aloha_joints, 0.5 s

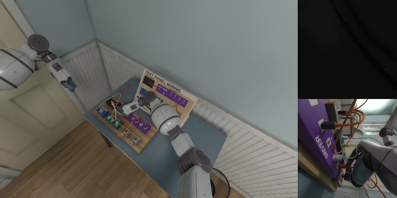R joints 65 16 -59 62 116 -64 -148, 747 149 82, 40 73 -55, -84 54 11, 0, tips 23 49 133, 28 66 135, 9 54 88. L joints 79 56 -53 79 110 -103 -90, 668 405 303, 0 0 -100, 41 91 0, 10, tips 24 -37 133, 26 -79 136, 8 -55 93. Torso joints 523. Base. Camera 233 -125 910, 60 9 -80, 18 -98 3
[1.374, 0.977, -0.916, 1.378, 1.920, -1.793, -1.575, 0.09, 0.024, -0.037, 0.133, 0.026, -0.079, 0.136, 0.008, -0.055, 0.093, 1.131, 0.275, -1.033, 1.090, 2.017, -1.113, -2.590, 0.00, 0.023, 0.049, 0.133, 0.028, 0.066, 0.135, 0.009, 0.054, 0.088, 0.523, 0.000, 0.000, 0.000]

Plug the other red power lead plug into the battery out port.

[1.377, 0.974, -0.917, 1.373, 1.919, -1.795, -1.577, 0.09, 0.024, -0.036, 0.133, 0.026, -0.079, 0.136, 0.008, -0.054, 0.094, 1.125, 0.261, -1.029, 1.055, 2.015, -1.122, -2.615, 0.00, 0.027, 0.067, 0.122, 0.031, 0.049, 0.124, 0.009, 0.054, 0.081, 0.522, 0.000, 0.000, 0.000]
